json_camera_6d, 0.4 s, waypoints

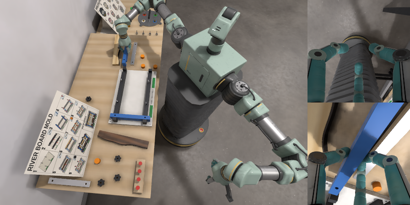R -215 -410 1253, 1 43 90, 100 7 -4, 15, tips 0 -26 146, 6 9 141, -4 9 143. L 296 346 756, 1 43 90, -85 49 -22, 45, tips 0 31 147, 26 -15 146, -26 -15 146. Base. Camera 1002, -1 -43 -90
{"right": {"position": [-0.215, -0.410, 1.253], "rotation": [0.078, -0.898, 0.433, 0.997, 0.065, -0.045], "gripper": 0.015, "thumb": [0.000, -0.026, 0.146], "index": [0.006, 0.009, 0.141], "middle": [-0.004, 0.009, 0.143]}, "left": {"position": [0.296, 0.346, 0.756], "rotation": [0.534, 0.760, -0.369, -0.845, 0.485, -0.224], "gripper": 0.045, "thumb": [0.000, 0.031, 0.147], "index": [0.026, -0.015, 0.146], "middle": [-0.026, -0.015, 0.146]}, "base": [0.000, 0.000, 0.000]}

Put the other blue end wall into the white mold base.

{"right": {"position": [-0.214, -0.432, 1.196], "rotation": [0.043, -0.900, 0.434, 0.999, 0.033, -0.030], "gripper": 0.019, "thumb": [0.000, 0.006, 0.128], "index": [-0.018, -0.010, 0.118], "middle": [0.023, -0.013, 0.115]}, "left": {"position": [0.296, 0.346, 0.756], "rotation": [0.534, 0.761, -0.369, -0.845, 0.485, -0.224], "gripper": 0.045, "thumb": [0.000, 0.031, 0.147], "index": [0.026, -0.015, 0.146], "middle": [-0.026, -0.015, 0.146]}, "base": [0.000, 0.000, 0.000]}
